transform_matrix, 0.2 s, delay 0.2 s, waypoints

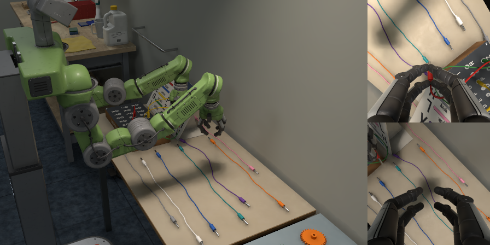R 606 -197 206, 22 25 -94, 75 -66 0, 21, tips 18 -18 147, 18 19 146, -18 18 147, -18 -19 146. L 566 20 155, -7 -7 -99, -74 67 1, 0, tips 18 4 148, 18 -6 149, -18 -3 147, -18 13 147. Base. Camera -167 -1425 1051, 40 77 -49, 89 -46 1
right matrix: 0.624 0.749 0.222 0.606 0.706 -0.663 0.249 -0.197 0.334 0.001 -0.943 0.206; gripper: 0.021; thumb: 0.018 -0.018 0.147; index: 0.018 0.019 0.146; middle: -0.018 0.018 0.147; ring: -0.018 -0.019 0.146
left matrix: -0.664 -0.744 -0.073 0.566 -0.741 0.668 -0.070 0.020 0.101 0.007 -0.995 0.155; gripper: 0.000; thumb: 0.018 0.004 0.148; index: 0.018 -0.006 0.149; middle: -0.018 -0.003 0.147; ring: -0.018 0.013 0.147
base: 0.000 0.000 0.000

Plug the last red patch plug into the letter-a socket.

right matrix: 0.618 0.754 0.221 0.607 0.711 -0.656 0.252 -0.197 0.336 0.001 -0.942 0.206; middle: -0.018 0.019 0.147; ring: -0.018 -0.020 0.146
left matrix: -0.861 -0.495 0.116 0.598 -0.491 0.869 0.070 0.105 -0.135 0.003 -0.991 0.185; thumb: 0.018 -0.015 0.137; index: 0.018 0.022 0.133; middle: -0.018 0.018 0.134; ring: -0.018 -0.011 0.135
base: -0.001 -0.001 0.000
